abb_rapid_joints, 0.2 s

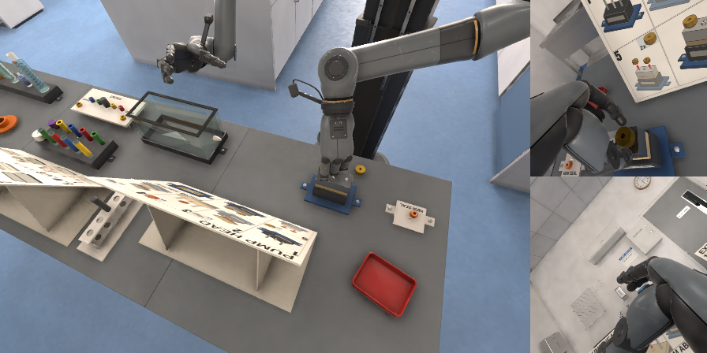R joints 2 48 -52 73 35 71 83, 472 -253 1078, 29 94 16, 84 -34 42, 96, tips 17 -13 122, 29 106 123, 6 107 125, -18 107 121. L joints 13 20 -66 85 -16 -82 108, 444 75 894, -1 1 -100, -81 -59 0, 18, tips 14 -23 123, 26 -70 125, 6 -44 69, -13 -41 61. Torso joints 911. Base. Camera 783 196 1420, -39 -37 -85, -58 81 -8
T_ROB_R: MoveAbsJ [2.1,48.2,-52.2,73.1,35.2,70.7,82.9], vmax, fine, tool0;
T_ROB_R: g_MoveTo 96.0;
T_ROB_R: Set_thumb [16.9,-12.6,122.0];
T_ROB_R: Set_index [29.1,106.0,123.5];
T_ROB_R: Set_middle [5.6,106.9,124.6];
T_ROB_R: Set_ring [-18.0,106.8,121.1];
T_ROB_L: MoveAbsJ [13.1,19.5,-65.9,84.6,-16.2,-82.0,107.6], vmax, fine, tool0;
T_ROB_L: g_MoveTo 17.6;
T_ROB_L: Set_thumb [14.0,-22.6,123.0];
T_ROB_L: Set_index [25.6,-69.7,124.7];
T_ROB_L: Set_middle [5.6,-43.9,69.2];
T_ROB_L: Set_ring [-13.3,-40.8,61.2];
Set_torso [910.9];
Set_base [0.0,0.0,0.0];

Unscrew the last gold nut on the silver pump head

T_ROB_R: MoveAbsJ [2.1,48.3,-52.2,73.1,35.3,70.7,82.9], vmax, fine, tool0;
T_ROB_L: MoveAbsJ [15.9,31.9,-71.6,92.1,-13.5,-63.3,92.0], vmax, fine, tool0;
T_ROB_L: g_MoveTo 12.5;
T_ROB_L: Set_thumb [16.6,-27.2,124.0];
T_ROB_L: Set_index [25.6,-66.7,125.2];
T_ROB_L: Set_middle [5.6,-43.9,74.7];
T_ROB_L: Set_ring [-13.3,-39.8,66.8];
Set_base [-0.1,0.1,0.0];
